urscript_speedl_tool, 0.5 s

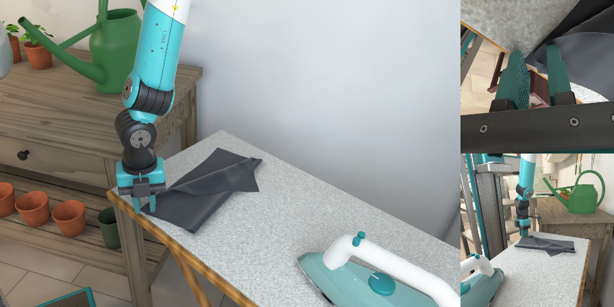R -170 576 632, 0 100 0, 98 0 20, 21. Camera 1374, 2 57 82, 100 -3 0

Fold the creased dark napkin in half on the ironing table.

speedl(in_tool([0.000, -0.025, 0.003, 0.00, 0.00, 0.00]), a=5)
rq_move(185)
